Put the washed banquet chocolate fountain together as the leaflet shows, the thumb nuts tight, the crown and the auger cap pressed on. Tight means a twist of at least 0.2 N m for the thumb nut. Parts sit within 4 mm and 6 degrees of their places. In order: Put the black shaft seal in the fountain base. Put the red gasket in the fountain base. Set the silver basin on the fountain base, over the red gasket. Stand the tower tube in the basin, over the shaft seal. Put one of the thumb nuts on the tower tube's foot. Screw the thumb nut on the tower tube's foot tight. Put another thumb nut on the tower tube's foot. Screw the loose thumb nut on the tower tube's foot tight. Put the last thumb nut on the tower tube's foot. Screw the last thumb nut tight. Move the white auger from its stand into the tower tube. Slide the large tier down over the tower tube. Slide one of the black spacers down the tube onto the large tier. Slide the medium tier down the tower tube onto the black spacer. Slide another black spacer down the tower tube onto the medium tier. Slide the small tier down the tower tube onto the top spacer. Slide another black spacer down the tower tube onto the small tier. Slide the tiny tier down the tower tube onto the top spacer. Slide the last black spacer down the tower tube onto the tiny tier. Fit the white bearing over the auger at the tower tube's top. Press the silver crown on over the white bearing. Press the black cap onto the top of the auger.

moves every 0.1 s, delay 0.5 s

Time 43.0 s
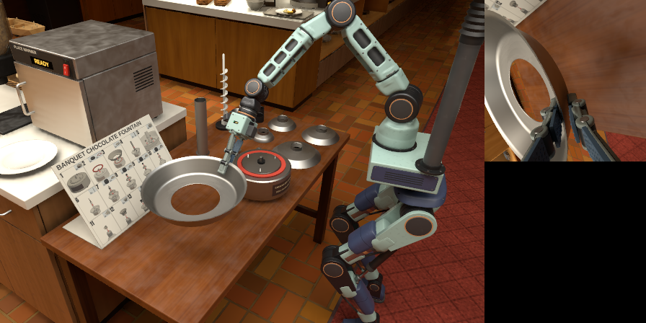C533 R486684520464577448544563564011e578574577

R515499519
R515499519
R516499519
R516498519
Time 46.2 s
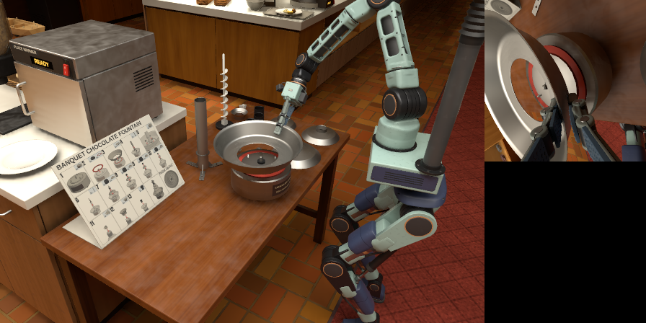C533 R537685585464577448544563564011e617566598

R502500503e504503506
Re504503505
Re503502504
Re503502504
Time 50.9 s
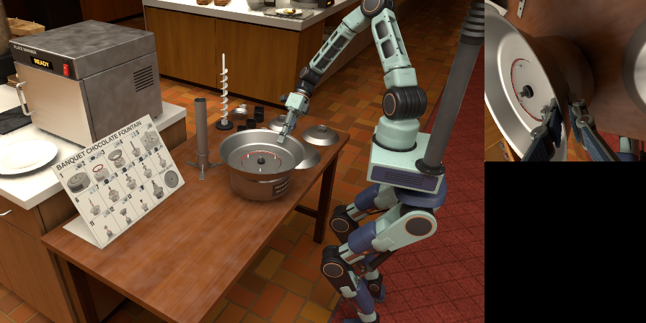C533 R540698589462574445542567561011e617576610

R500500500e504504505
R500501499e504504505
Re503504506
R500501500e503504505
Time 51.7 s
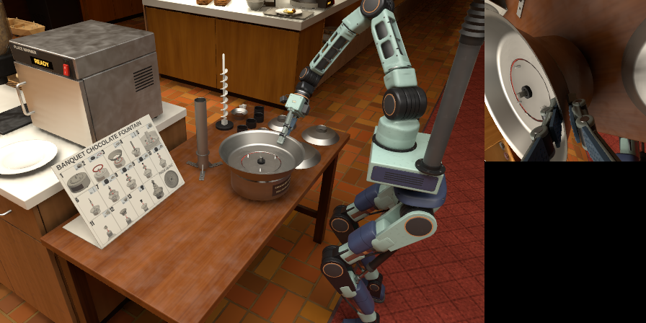C533 R540699589461574445542567561011e617577611

Re504503504
Re504503504
hold
hold
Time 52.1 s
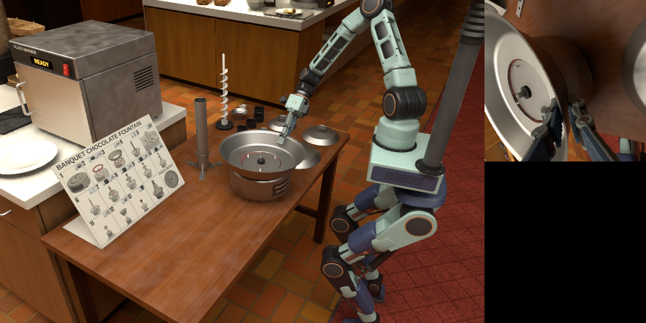C533 R540699589462574445542567561010e617577611

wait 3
R500498500499500501500
hold
R500498499500500500500
R500498499500500500500
R500498499501500500500
R500498500500500500500
R500498500
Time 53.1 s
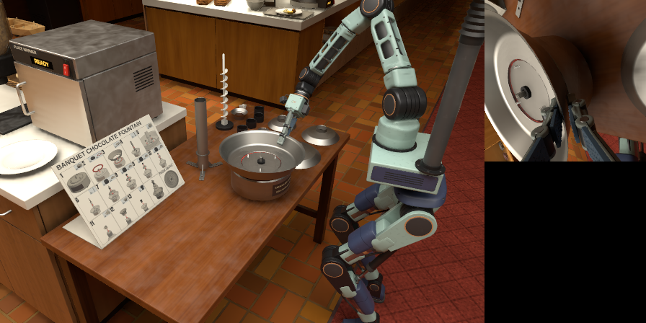C533 R540699589462575446542566562010e616576611

hold
hold
R500500500501499500514
R500500500501499500512
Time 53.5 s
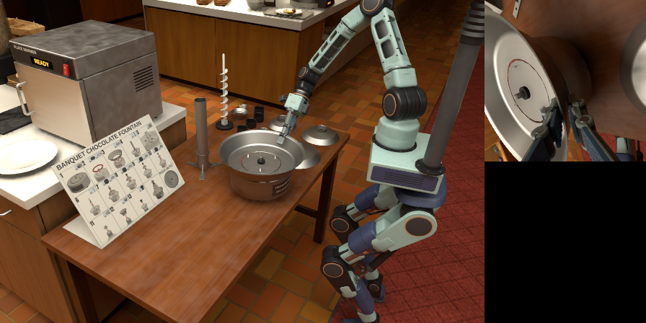C533 R540698589464578448544563564009e615574608

hold
hold
hold
hold
R502496502
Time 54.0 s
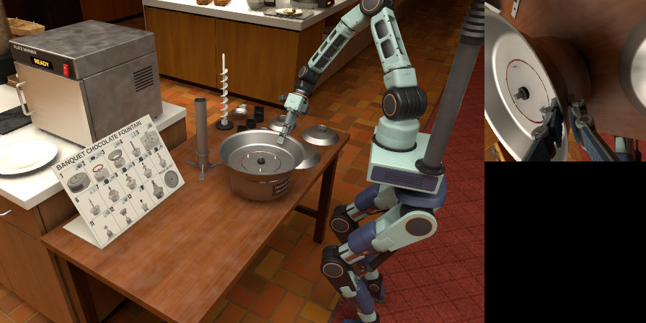C533 R540698589465579450544561566013e614573607

R504492505
R506487508500500500504
R508483511
R509482512
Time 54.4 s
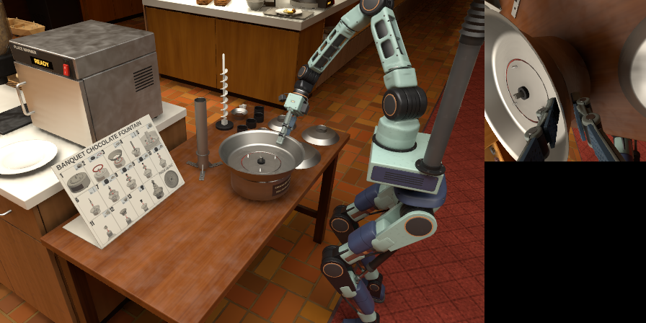C533 R540698589464578449544562565022e615574608

R508483512
R506486510
R504490507
R502495503
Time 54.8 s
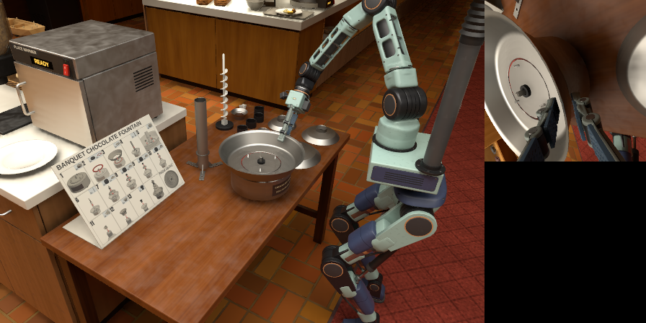C533 R542694591464578449544562565026e618571604

R501499501500500500503
R500500500500500500503
R500500499500500500496
hold
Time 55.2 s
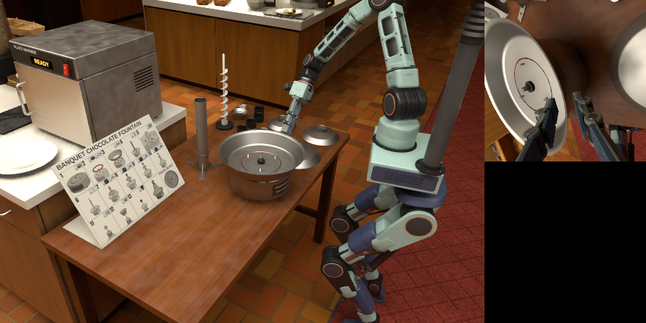C533 R545687596464578449544562565026e620567601

R500500500
hold
hold
hold
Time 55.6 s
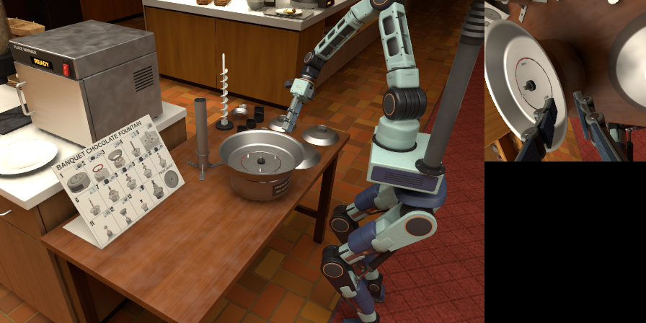C533 R545686597464578449544562565027e621567601

R496498500502500501505
R493496500505499502500
R489494499507497503500
R486493500510496504506
R481491500513496505500
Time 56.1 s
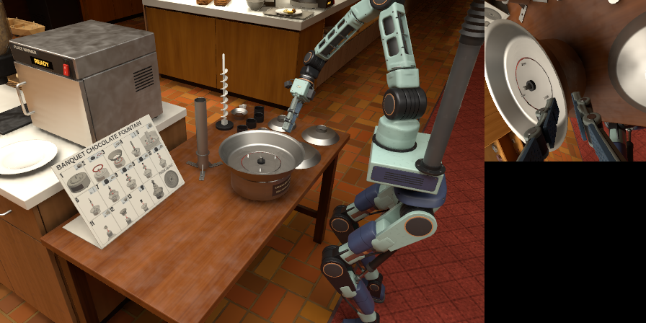C533 R545686597464578449544562565024e621567601

R478488499515495507507
R477487500516495507500
R477487500516495507506
R477488500516495507500
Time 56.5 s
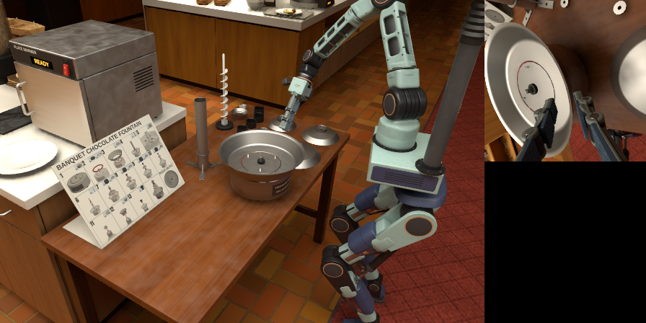C533 R541684597462582456538557573034e620564597

R478488500516495507506
R478488501516494507500
R477488500516494507506
R476488500515495507500
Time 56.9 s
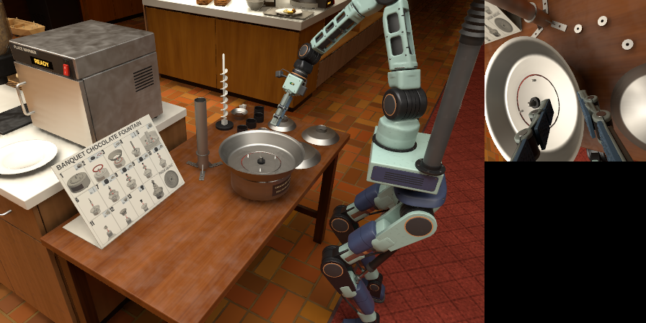C533 R531679596457586473528541587045e619559587

R476489498514495507505
R474491497511495506500
R472493497509495505500
R470495497506496505500
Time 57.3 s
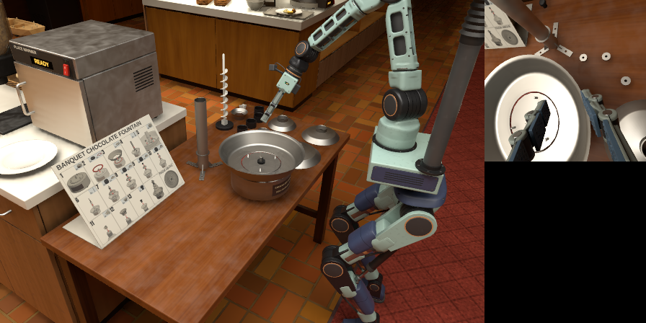C533 R521674596450586490516521596056e618556580

R469497496504496504504
R468499495502496503500
R467500494500496503503
R468500495500496503500
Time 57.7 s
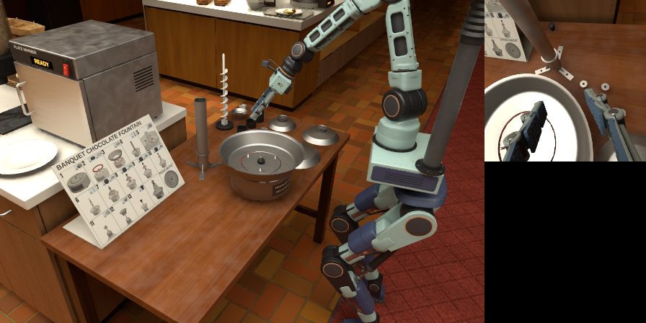C533 R510670595443582500507505600061e614556577

R468500495500496503500
R466500494500496503500
R467500495500496503504
R472500495500496503500
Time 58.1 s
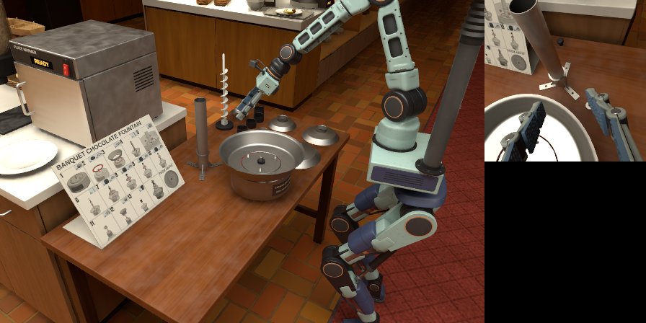C533 R496670593439579499501502600067e606560580

R478500496500497503500
R483499497
R488500498500499501500
R493500499
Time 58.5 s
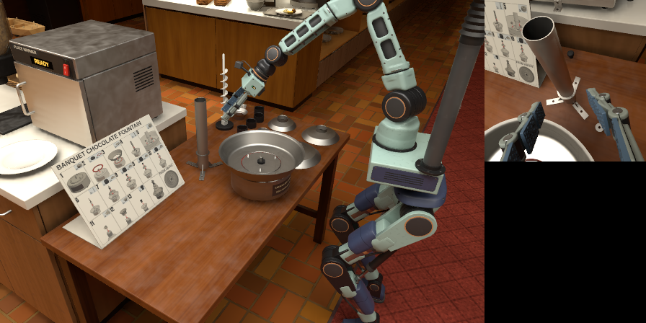C533 R482670591436577495494502600071e597565584

R498500500
hold
hold
hold
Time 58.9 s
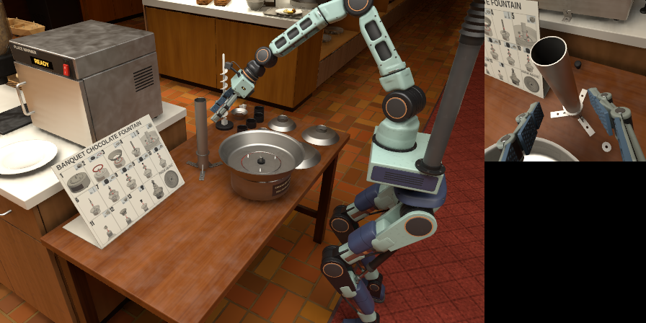C533 R474670590435575493491501600071e592569586

R497503500
R494507499500500500497
R490511499500500501507
R488513499500500501506
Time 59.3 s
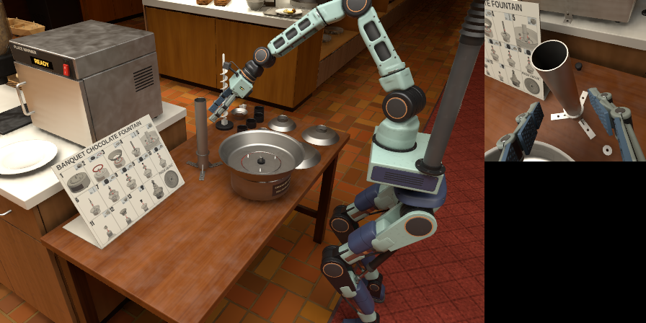C533 R473670590434575493491501600071e592569586

R487515499
R487515499501500500508
R488514499
R489514499500500500497
R490511500
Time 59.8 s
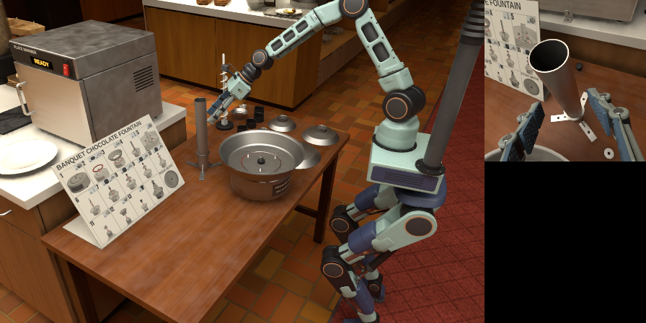C533 R470673590434575493491501600068e587572587

R492509499
R495506499
R497504499
hold
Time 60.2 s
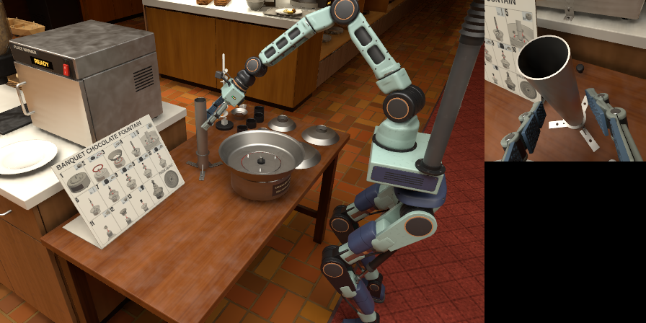C533 R465680589434575493491501600063e581577588

R500501500500500501503
R500500501500500500503
R500500500500500500503
R500500499500500500496
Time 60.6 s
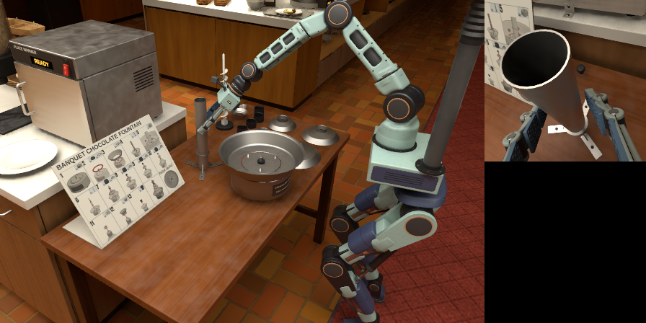C533 R461683589434575493491501600061e578580588

hold
hold
hold
R500500500500500500470
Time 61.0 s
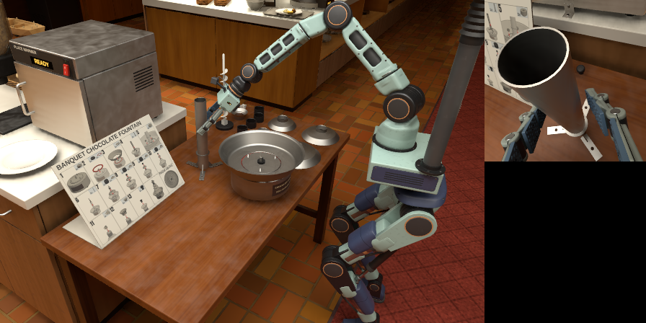C533 R461683589434575493491501600064e578580588

hold
hold
hold
hold
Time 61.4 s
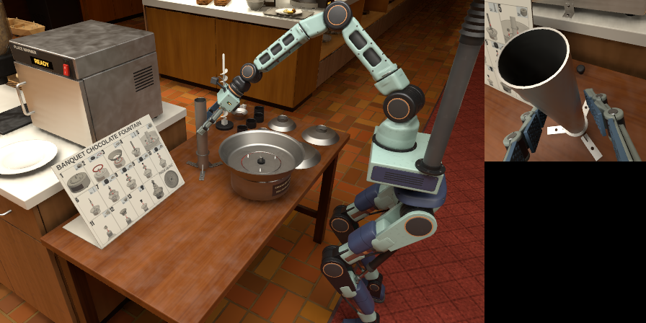C533 R461684589434575493491501600060e578580588

hold
hold
hold
hold
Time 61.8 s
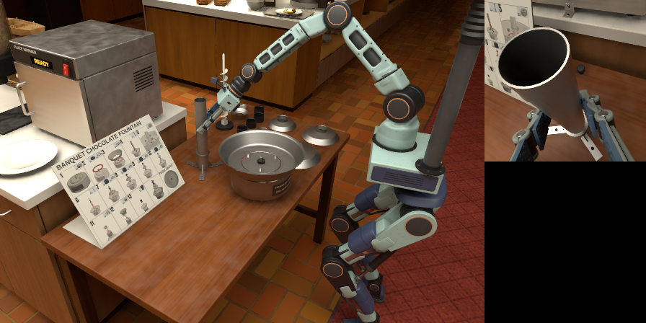C533 R461684589434575493491501600044e578580589

Re498498494
Re497497491
Re497497490
Re496496489
Re496496488
Re496497487
Re495497485
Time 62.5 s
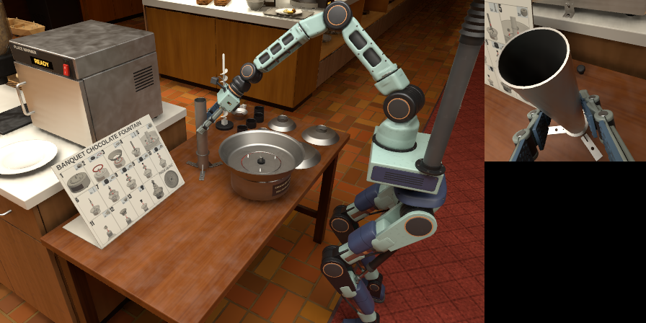C533 R461684589434575493491501600044e578580587

Re495497484
Re494497482
Re493497480
Re492498478
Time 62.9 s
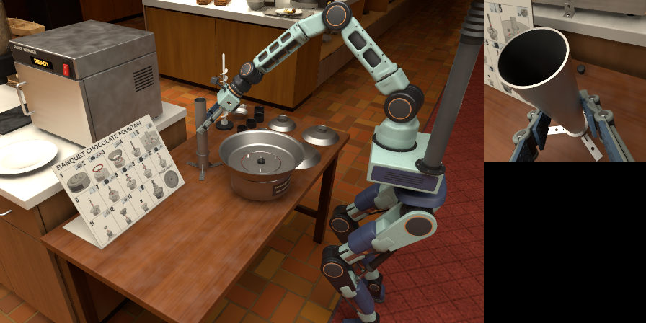C533 R461684589434575493491501600044e576578582

Re492499476
Re492500476
R500498500
R500496500
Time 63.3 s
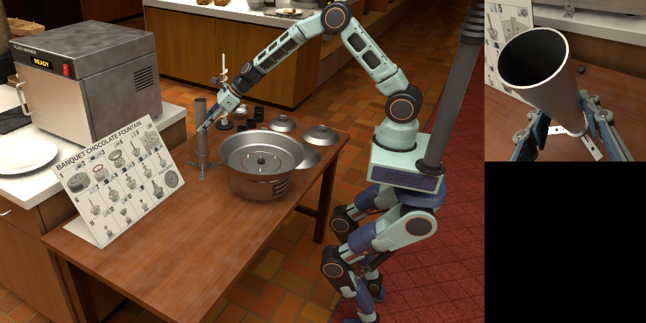C533 R461684589434574493490501600044e574577576

R500493500501500500500
R500488500
R500483500
R501478501
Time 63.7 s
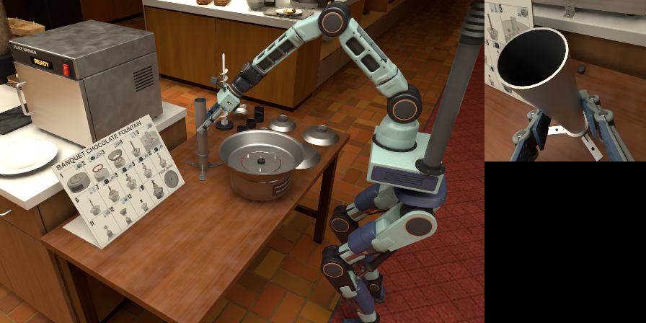C533 R461684589434575493491502600044e571577568

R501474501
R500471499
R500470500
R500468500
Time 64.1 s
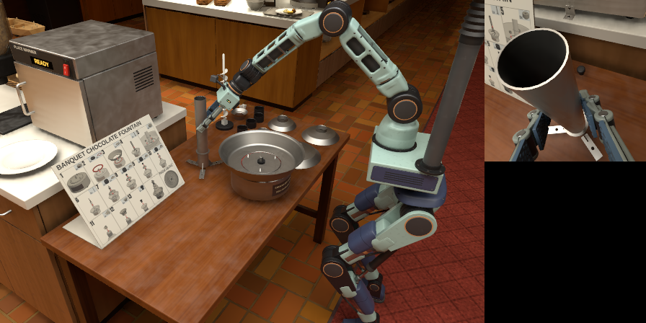C533 R461680589434575493491501600044e572576566

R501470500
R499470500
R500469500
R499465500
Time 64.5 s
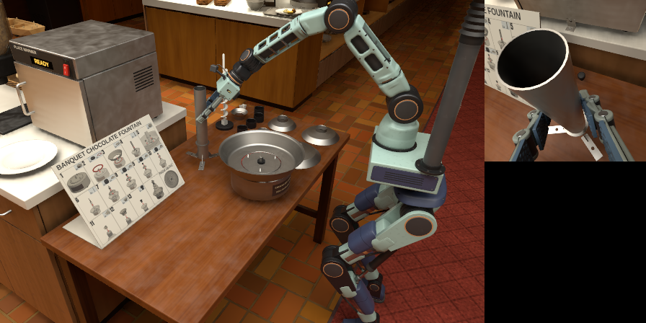C533 R461668589434575493491501600044e575571562

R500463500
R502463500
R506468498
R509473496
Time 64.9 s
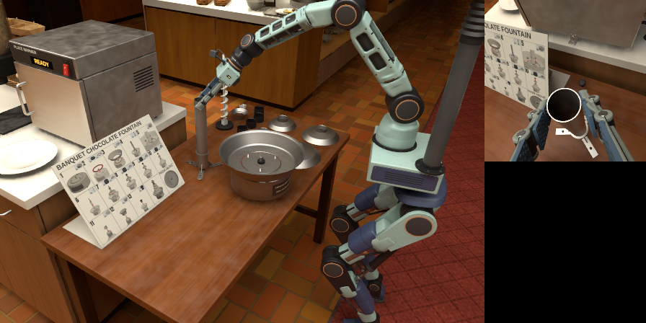C533 R461655589434575493490501600043e579568558

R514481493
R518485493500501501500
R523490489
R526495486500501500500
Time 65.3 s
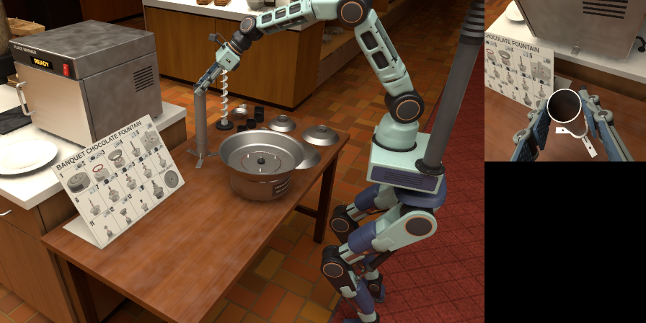C533 R462641589434575493491501600043e584565556

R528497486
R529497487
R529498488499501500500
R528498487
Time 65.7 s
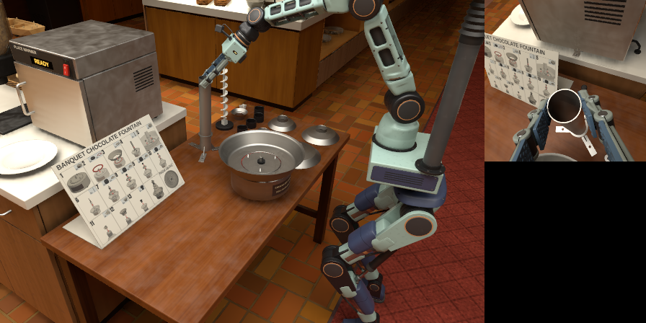C533 R469635585433574494492500600043e592559553

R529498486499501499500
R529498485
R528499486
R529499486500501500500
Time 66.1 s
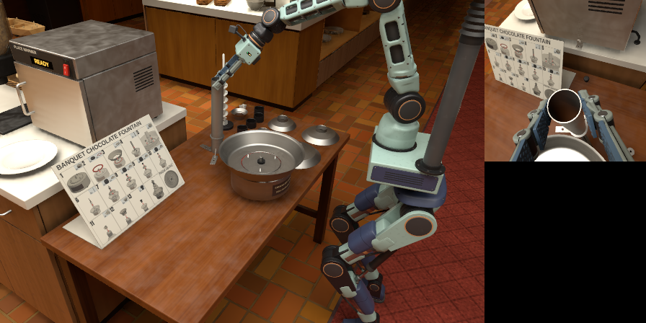C533 R481635579433574495493500600043e605554551

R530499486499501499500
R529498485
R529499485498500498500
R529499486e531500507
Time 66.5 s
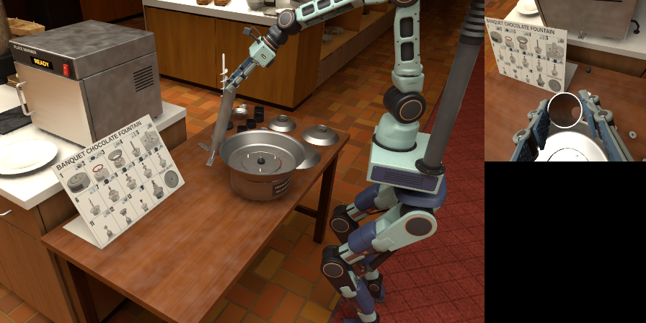C533 R493635573433574496495500600043e618551551

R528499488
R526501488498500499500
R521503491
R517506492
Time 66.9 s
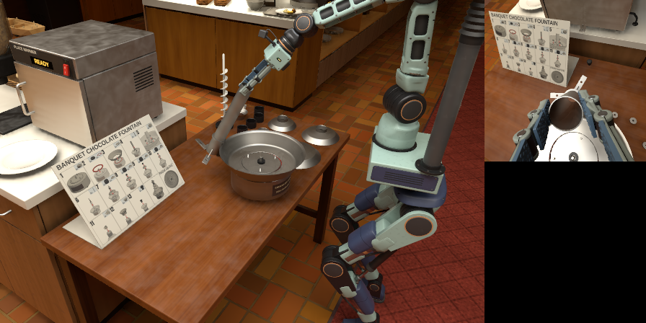C533 R505635567433574498497500600043e632549551

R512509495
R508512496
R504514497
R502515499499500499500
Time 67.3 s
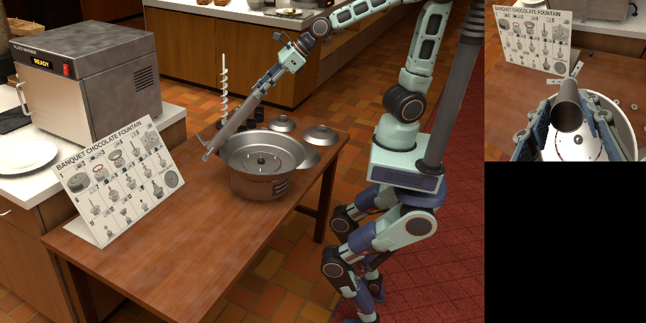C533 R516636562433574498498500600043e643550553

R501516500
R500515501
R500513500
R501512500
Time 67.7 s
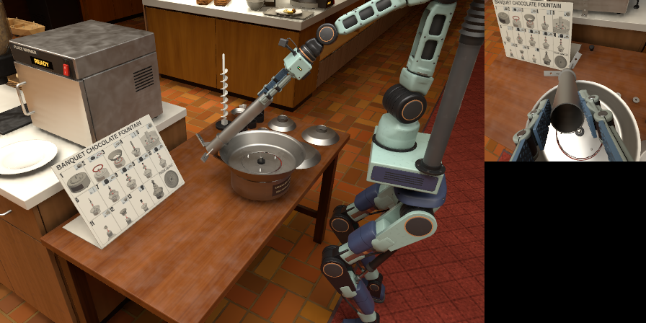C533 R519641561433575497497502600043e644550554

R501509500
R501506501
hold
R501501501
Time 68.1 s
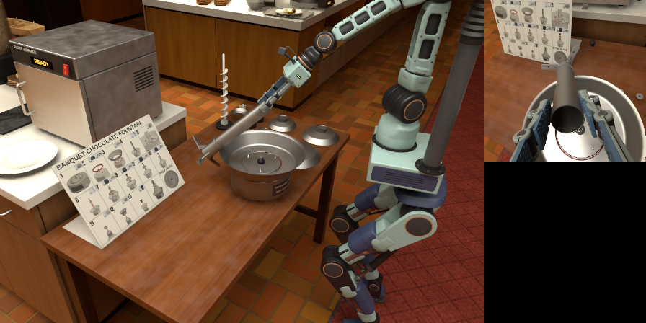C533 R519648560434575497498502600043e640550555

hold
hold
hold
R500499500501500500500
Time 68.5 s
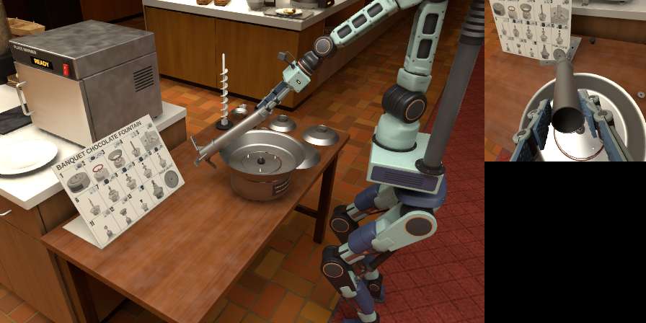C533 R519651560434575497498502600043e638550555

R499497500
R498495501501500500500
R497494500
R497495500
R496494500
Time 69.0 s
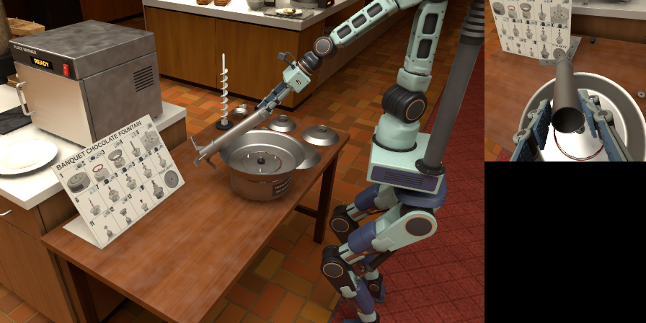C533 R519651560434575497497502600043e638550555

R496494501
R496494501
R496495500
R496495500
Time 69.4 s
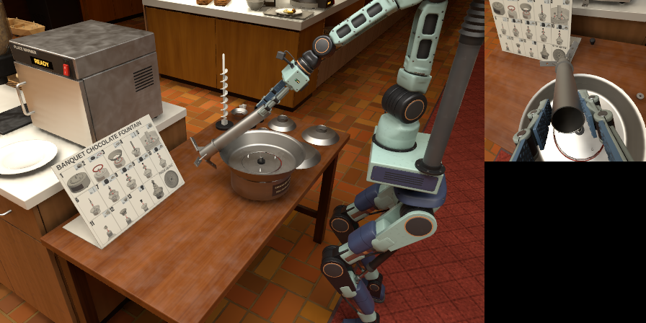C533 R518649560434575498497501600043e637550554

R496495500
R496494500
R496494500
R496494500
